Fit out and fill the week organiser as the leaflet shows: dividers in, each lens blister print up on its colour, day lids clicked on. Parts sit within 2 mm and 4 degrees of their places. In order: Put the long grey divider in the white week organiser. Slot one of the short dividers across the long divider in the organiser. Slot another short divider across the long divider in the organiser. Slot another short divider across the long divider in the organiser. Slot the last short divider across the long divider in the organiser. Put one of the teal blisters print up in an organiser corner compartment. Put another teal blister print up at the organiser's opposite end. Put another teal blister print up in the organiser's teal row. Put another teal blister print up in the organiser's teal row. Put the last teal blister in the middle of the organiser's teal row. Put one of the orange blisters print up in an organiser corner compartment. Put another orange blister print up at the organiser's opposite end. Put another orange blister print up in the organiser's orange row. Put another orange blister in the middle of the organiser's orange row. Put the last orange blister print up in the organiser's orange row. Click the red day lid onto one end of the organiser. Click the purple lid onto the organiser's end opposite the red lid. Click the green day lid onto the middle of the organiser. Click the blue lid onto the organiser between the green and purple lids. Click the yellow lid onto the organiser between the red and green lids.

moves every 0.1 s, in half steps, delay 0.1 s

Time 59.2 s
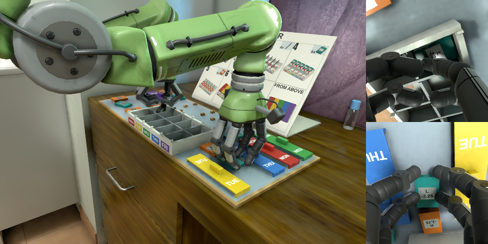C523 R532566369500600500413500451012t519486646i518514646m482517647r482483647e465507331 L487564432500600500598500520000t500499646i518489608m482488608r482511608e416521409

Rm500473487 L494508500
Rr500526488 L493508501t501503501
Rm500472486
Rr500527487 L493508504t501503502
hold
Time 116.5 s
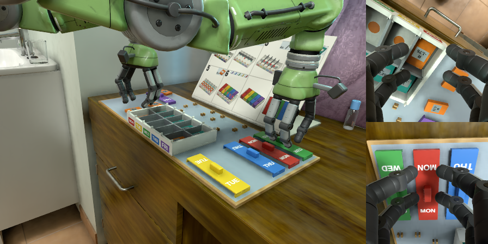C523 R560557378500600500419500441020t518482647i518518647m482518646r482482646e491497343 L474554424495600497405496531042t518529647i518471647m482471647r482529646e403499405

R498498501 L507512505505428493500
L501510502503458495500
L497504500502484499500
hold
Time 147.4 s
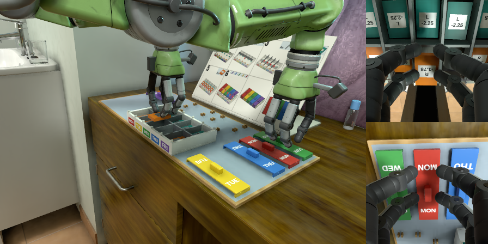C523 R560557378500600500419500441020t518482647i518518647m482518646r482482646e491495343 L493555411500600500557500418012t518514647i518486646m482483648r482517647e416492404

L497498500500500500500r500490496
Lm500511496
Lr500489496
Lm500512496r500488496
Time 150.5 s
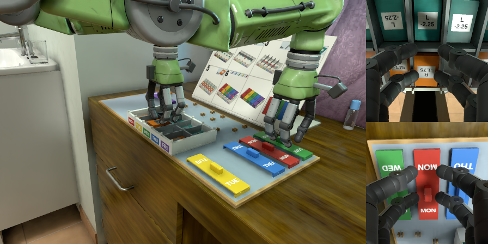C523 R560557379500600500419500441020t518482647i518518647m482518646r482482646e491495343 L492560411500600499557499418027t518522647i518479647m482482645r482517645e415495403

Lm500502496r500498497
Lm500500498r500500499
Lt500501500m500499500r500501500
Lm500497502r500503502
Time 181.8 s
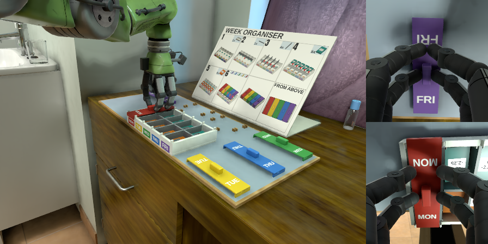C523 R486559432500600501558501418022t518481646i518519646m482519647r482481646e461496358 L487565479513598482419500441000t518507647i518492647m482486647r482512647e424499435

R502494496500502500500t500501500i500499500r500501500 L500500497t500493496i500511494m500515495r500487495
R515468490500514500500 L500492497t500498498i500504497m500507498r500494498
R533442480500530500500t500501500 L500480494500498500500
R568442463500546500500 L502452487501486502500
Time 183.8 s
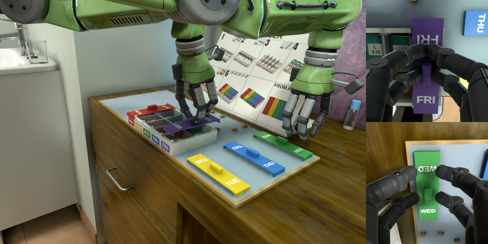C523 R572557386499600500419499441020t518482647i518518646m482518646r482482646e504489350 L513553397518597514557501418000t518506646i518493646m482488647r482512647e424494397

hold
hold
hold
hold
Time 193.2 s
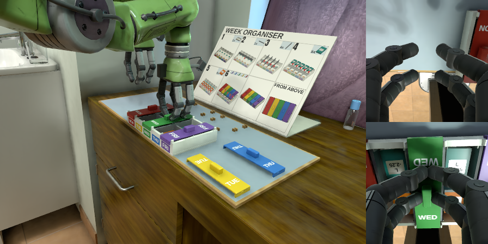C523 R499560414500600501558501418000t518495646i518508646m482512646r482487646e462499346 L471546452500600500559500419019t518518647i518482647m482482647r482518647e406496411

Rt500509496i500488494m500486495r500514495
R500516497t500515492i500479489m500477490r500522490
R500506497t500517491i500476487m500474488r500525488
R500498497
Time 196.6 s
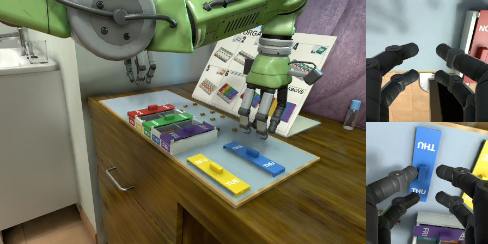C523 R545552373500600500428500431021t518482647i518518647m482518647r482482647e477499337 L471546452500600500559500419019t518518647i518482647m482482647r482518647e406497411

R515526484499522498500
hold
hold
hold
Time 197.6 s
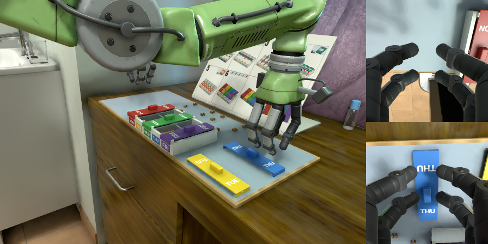C523 R548557370500600500418500442020t518482647i518518647m482518647r482482647e479502336 L471546452500600500559500419019t518518647i518482647m482482647r482518647e406497411

R481540527
R492528509
R497520500
R499512498
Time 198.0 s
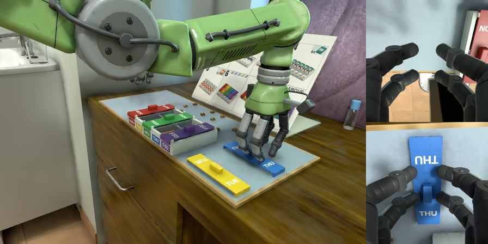C523 R545565374500600499418500442020t518482647i518518647m482518647r482482647e478505338 L471546452500600500559500419019t518518647i518482647m482482647r482518647e406497411

hold
hold
hold
Rt500505500i500495500m500494500r500506500
hold
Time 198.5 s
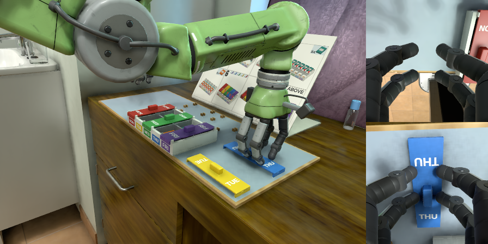C523 R545566374500600500418500442020t518482647i518518647m482518647r482483647e478506337 L471546452500600500559500419019t518518647i518482647m482482647r482518647e406497411

Rt500505500i500495500m500494500r500506500
Rt500505500i500495500m500494500r500506500
Rt500505500i500495500m500499499r500501499
Rt500505500i500495500m500499499r500501499
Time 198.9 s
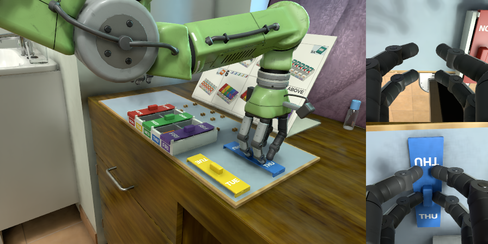C523 R545565374500600500418500442006t518489647i518512647m482513648r482488648e478505337 L471546452500600500559500419019t518518647i518482647m482482647r482518647e406497411

Rt500505500i500495500
Rt500504500i500495500
R499496498t500503498i500494497m500492497r500508497
R499488498t500508495i500486492m500483493r500517493
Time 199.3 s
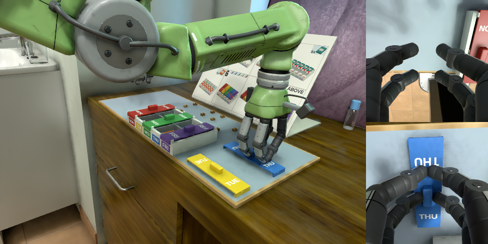C523 R545566374500600500418500442000t518494647i518508647m482513647r482487647e478506337 L471546452500600500559500419019t518518647i518482647m482482647r482518647e406497411

R497470500502504499500t500503498i500495497m500492497r500508497
R496446501502510499500t500501499i500498499m500494498r500505498
R475434511500532500500
R441434527501562502500
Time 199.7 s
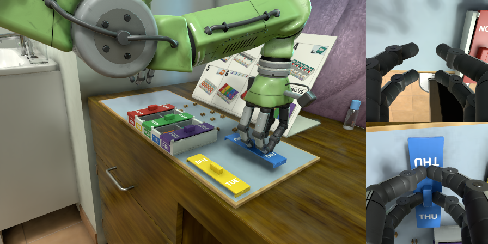C523 R545558374501600500416501446000t518493646i518507646m482512647r482488647e477504337 L471546452500600500559500419019t518518647i518482647m482482647r482518647e406497411

R410452543501584502500r500506498
R393474550500592503500
R385492554500594503500
R384498555500594503500
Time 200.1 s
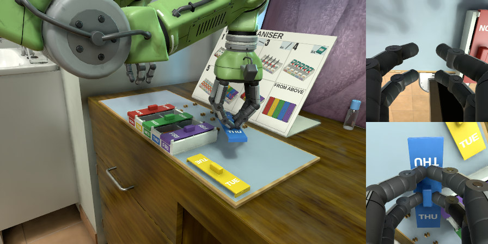C523 R527550383501600501400501501000t518493646i518507646m482512647r482488647e469505337 L471546452500600500559500419019t518518647i518482647m482482647r482518647e406496411

R385502554500594503500
R387504555500592503500
R397510549501584502500
R416518538503572503500
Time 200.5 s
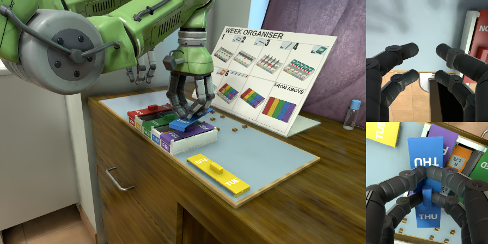C523 R502551395502600500425501567000t518493646i518507646m482512647r482488647e458511336 L471546452500600500559500419019t518518647i518482647m482482647r482518647e407497412

R446520523503550503500
R475512511
R494504502500506503500
hold
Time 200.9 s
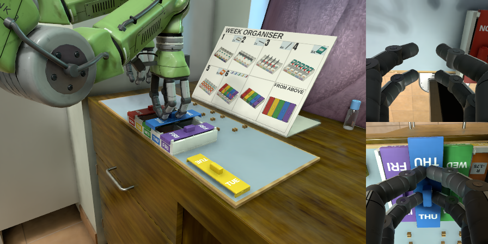C523 R495553399501600501442500581000t518493646i518507646m482512647r482488647e457514335 L471546452500600500559500419019t518518647i518482647m482482647r482518647e407497412

R499498498500500500500
hold
hold
R502500499
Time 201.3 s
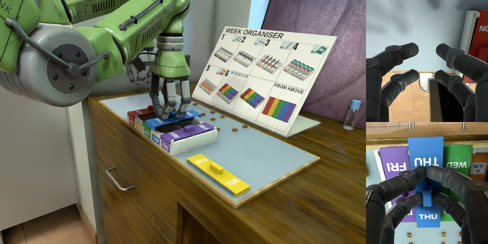C523 R495553399500600500442500582000t518493646i518507646m482512647r482488647e457514336 L471546452500600500559500419019t518518647i518482647m482482647r482518647e407497411

R511502506
R520506511497500500500
R516512510
R507516505
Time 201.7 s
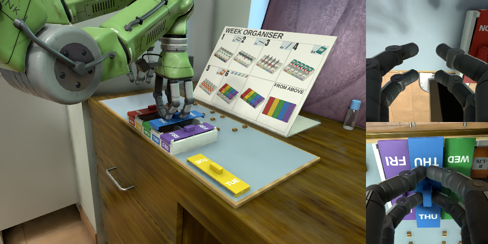C523 R498555401500600499442501582000t518493646i518507646m482512647r482488647e459514339 L471546452500600500559500419019t518518647i518482647m482482647r482518647e407497411

R499516498
R497514497
R497514497
R500512500
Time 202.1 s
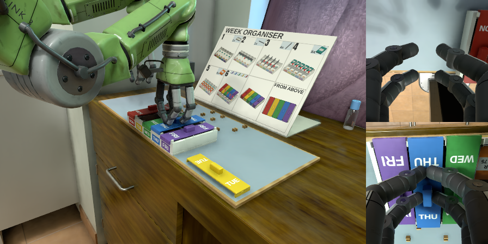C523 R498558401500600499442501582000t518493646i518507646m482512647r482488647e458515338 L471546452500600500559500419019t518518647i518482647m482482647r482518647e406497411

R500514500
R499516498
R497520497
R500524497m500495498
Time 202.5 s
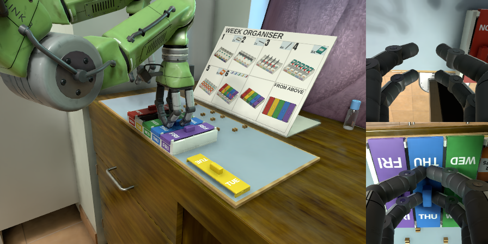C523 R498560401501600500442501582000t518493646i518506646m482512646r482488646e458516338 L471546452500600500559500419019t518518647i518482647m482482647r482518647e407496412

Rt500505498i500493497m500491497r500510497
Rt500511495i500484492m500482492r500520492
R499514496t500517492i500477487m500474487r500527487
R499504496t500516492
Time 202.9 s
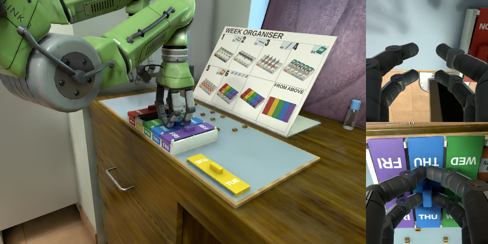C523 R498560401501600500442501582000t518495645i518505645m482512646r482489646e458517338 L471546452500600500559500419019t518518647i518482647m482482647r482518647e407497412

R499498496
R497492497
hold
hold
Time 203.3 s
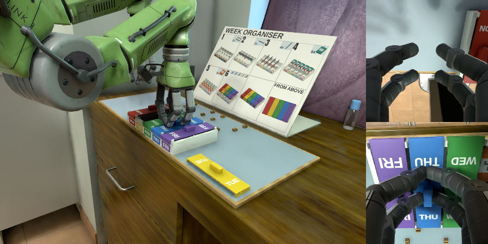C523 R498560401500600499442501582000t518495645i518505645m482512646r482490646e458516338 L471546452500600499559500419019t518518647i518482647m482482647r482518647e407497412

hold
hold
hold
R499498498t500514492i500479488m500475487r500525487
R499500498t500506496i500488493m500483492r500517492
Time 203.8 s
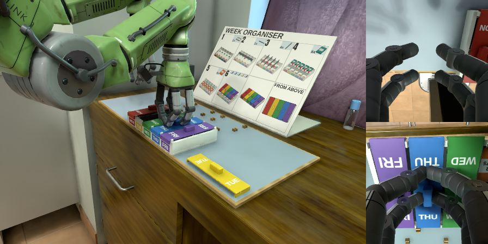C523 R498559401500600499442501582000t518495645i518505645m482511646r482489646e458516338 L471546452500600500559500419019t518518647i518482647m482482647r482518647e406497411

Rt500494499i500504499m500497498r500503498
Rt500486501i500514501m500506500r500494500
Ri500515502m500507500r500493500
Ri500511502r500493500
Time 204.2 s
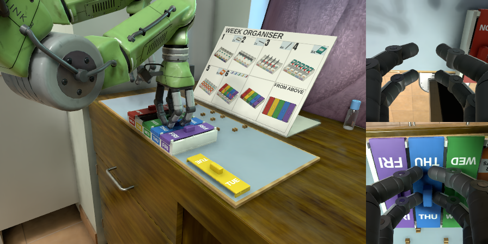C523 R498559401500600499442501582011t518485645i518513645m482515646r482486646e458516338 L471546452500600500559500419019t518518647i518482647m482482647r482518647e406496411

Ri500504501r500496500
Rm500500501r500499500
R500496497 L497498503
R503478492500494500500t500501500i500499500m500499500 L480494523
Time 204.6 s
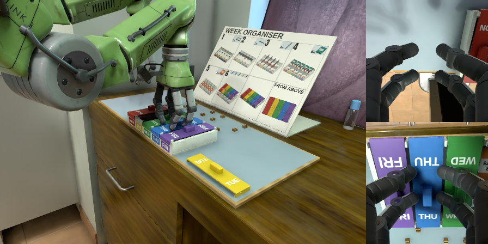C523 R498559401500600499442501582023t518481646i518520647m482519647r482481646e458516338 L471546452500600500559500419019t518518647i518482647m482482647r482518647e407497411

R510462478500482500500 L464492544
R528466450501452502500 L456498556
R544484420501424502500i500499500 L459504554
R556496402500410500500 L475504532
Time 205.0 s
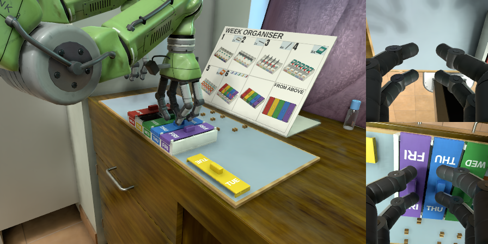C523 R503554391500600500420500560021t518482646i518519646m482518647r482482646e458513333 L463546462500600499559499419019t518518647i518482647m482482647r482518647e405497414

R557500398499408498500 L491500511
R557500398499408498500
R556500399499406498500
R556502402499406498500
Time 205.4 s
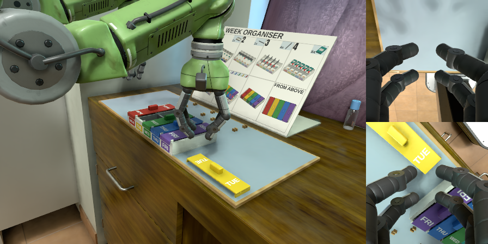C523 R515553371500600501400500499020t518482646i518518646m482518647r482482646e455509326 L462546464500600499559499419019t518518647i518482647m482482647r482518647e405497414

R555506405499410498500
R544516420499422498500
R533522440499440498500
R517516467499464498500
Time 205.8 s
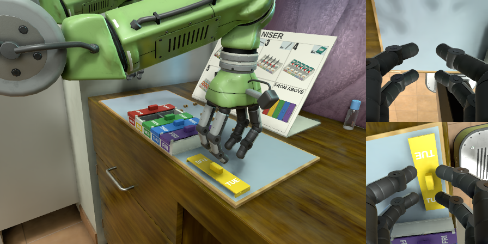C523 R524556356499600501413500451020t518482646i518518646m482518647r482482646e455507325 L462546464500600500559500419019t518518647i518482647m482482647r482518647e405497414

hold
hold
R499498498
R498502501
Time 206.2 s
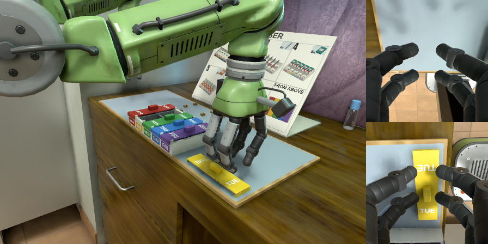C523 R526557354500600500419500442020t518482646i518518646m482518647r482482646e455507324 L462546464500600500559500419019t518518647i518482647m482482647r482518647e405497414

R489518515
R479532528499502498500
R483536523
R491530511
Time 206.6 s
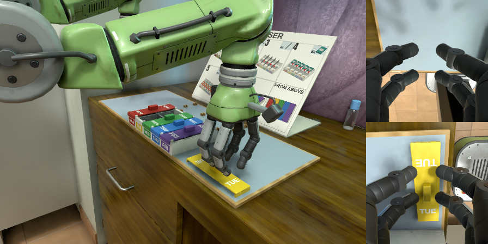C523 R523562357500600499418500442020t518482646i518518646m482518647r482482646e454509324 L462546464500600500559500419019t518518647i518482647m482482647r482518647e405497414

R497522500
R499512498
hold
R500500500
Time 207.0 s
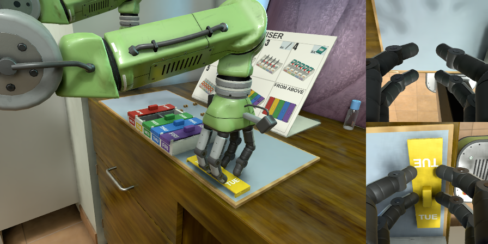C523 R523566358500600500418500443020t518482646i518518646m482518647r482482646e454510324 L462546464500600500559500419019t518518647i518482647m482482647r482518647e405497414

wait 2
Rt500502500i500498500m500497500r500502500
Rt500504500i500495500m500495500r500504500
Rr500504500
Rt500504500i500495500m500495500r500504500
Rt500504500i500495500m500495500r500504500
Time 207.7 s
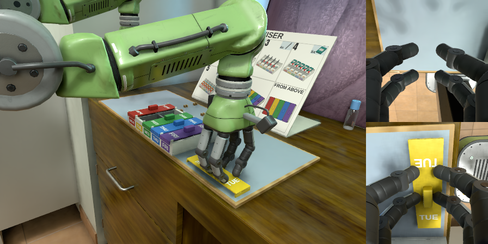C523 R523566358501600500418500443012t518485646i518514647m482514647r482485646e454510324 L462546464500600500559500419019t518518647i518482647m482482647r482518647e405497414

Rt500504500i500495500m500495500r500504500
Rt500504500i500495500m500500499r500499500
Rt500504500i500495500m500500499r500499500
R499500498t500504501i500495500
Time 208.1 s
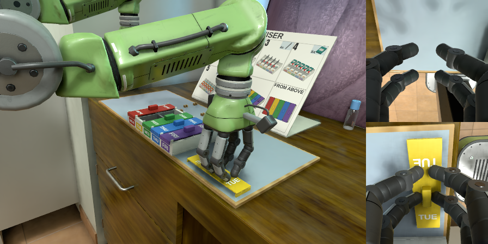C523 R523566358501600500418500443001t518491646i518508647m482512647r482486647e454510324 L462546464500600500559500419019t518518647i518482647m482482647r482518647e405497414

Rt500504501
R499498498t500501499i500497499m500497499r500503499
R499492498t500506496i500489494m500489495r500512495
R497480500t500513492i500480488m500480490r500521490
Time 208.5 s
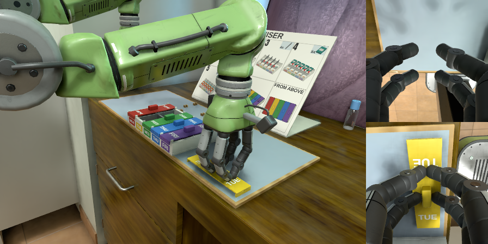C523 R523566358501600500418500443000t518493647i518506647m482512647r482486647e454510324 L462546464500600500559500419019t518518647i518482647m482482647r482518647e405497414

R497456503500506500500t500517491i500475485m500475487r500526487
R492438509500516500500
R472434538500540500500r500524488
R449444570500562500500
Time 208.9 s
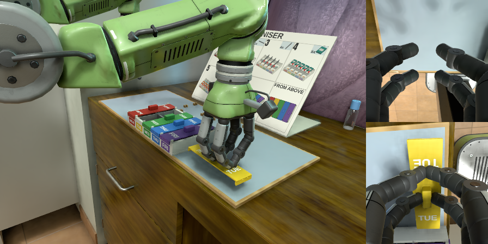C523 R522558358501600500415501447000t518494646i518504646m482510645r482488646e454508324 L462546464500600500559500419019t518518647i518482647m482482647r482518647e405497414

R435466593501574502500
R428484604501576502500t500512493i500480489m500479490r500520490
R425496606501576502500t500505497i500490495m500489496r500511496
R425498606501576502500t500499499i500498499m500497499r500503499
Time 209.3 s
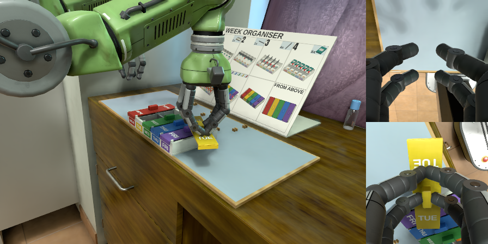C523 R511550375501600499400501491000t518494646i518504646m482510645r482488646e454508327 L462546464500600500559500419019t518518647i518482647m482482647r482518647e405497414

R427500605501576502500i500499499m500496499e512508542
R425500606503578503500e509500547
R424502605504578502500
R427504602503576500500
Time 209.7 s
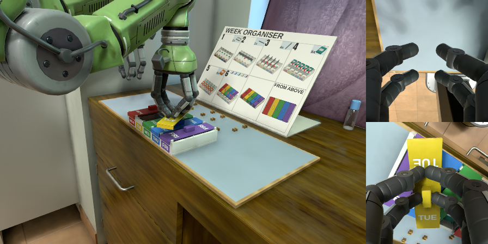C523 R496550397501600499410501544000t518491645i518505646m482512646r482487646e457510335 L462546464500600500559500419019t518518647i518482647m482482647r482518647e405497414

R438512585501564502500e502506554
R454520563501550502500
R473516533503530500500
R491506511t500502500i500497499
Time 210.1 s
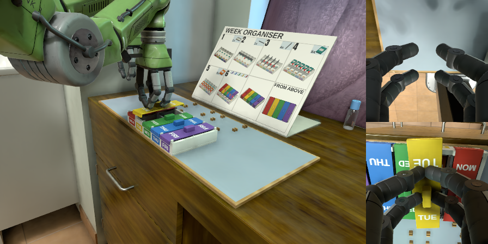C523 R484553415500600498439501579000t518491645i518505646m482512646r482487646e457511346 L462546464500600500559500419019t518518647i518482647m482482647r482518647e405497414

hold
R500500497501500502500
hold
Rt500502499
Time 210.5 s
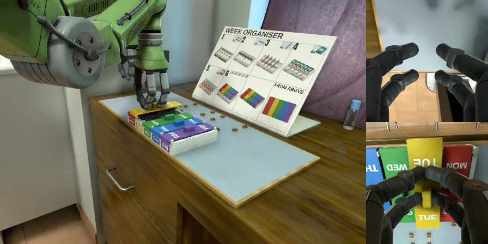C523 R482554416500600500443500582000t518492646i518505646m482512646r482487646e457512347 L462546464500600500559500419019t518518647i518482647m482482647r482518647e405497414

hold
hold
R510502505501500502500
R519504510503500503500
R516510510
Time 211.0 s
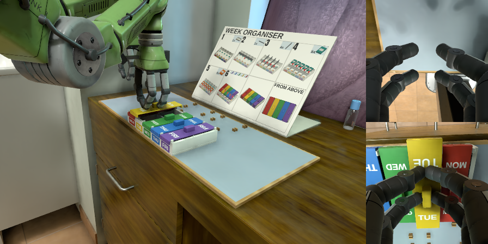C523 R484554417499600500443500582000t518492646i518505646m482512646r482487646e458512348 L462546464500600500559500419019t518518647i518482647m482482647r482518647e405497414

R505514503
R499516498
R497516497
R500514497
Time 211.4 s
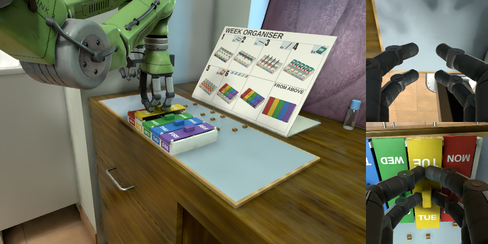C523 R485557418498600500443499582000t518492646i518505646m482512646r482487646e458513348 L462546464500600500559500419019t518518647i518482647m482482647r482518647e405497414

R499512498i500496499
R500514497
R499516498t500503499
R500520497
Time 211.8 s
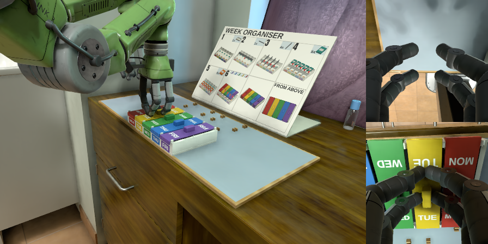C523 R485559418499600501443499582000t518492646i518505646m482511646r482487646e458514348 L462546464500600500559500419019t518518647i518482647m482482647r482518647e405497414

R500522497t500506498i500492496m500492497r500509497
R500522497t500512495i500483491m500483492r500518493
Rt500518492i500476486m500475487r500526488
R500512497t500517492r500525488
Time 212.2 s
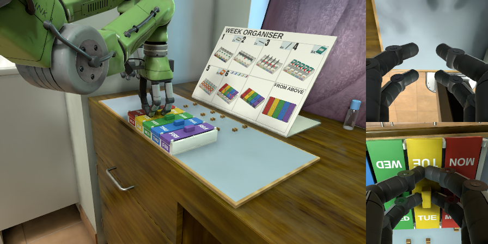C523 R485560418499600501443498582000t519492645i518504645m482511646r482487645e459514348 L462546463500600500559500419019t518518647i518482647m482482647r482518647e405497414

R497502497
R497496497
R497492497
hold
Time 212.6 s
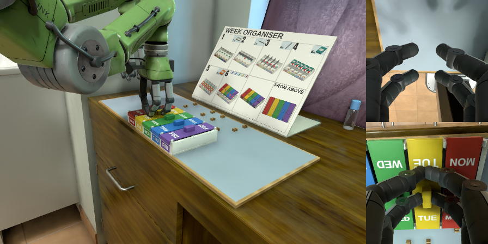C523 R485560418499600500443499582000t519493645i518503645m482510645r482488645e458514348 L462546464500600500559500419019t518518647i518482647m482482647r482518647e405497414

R499492498
hold
hold
hold
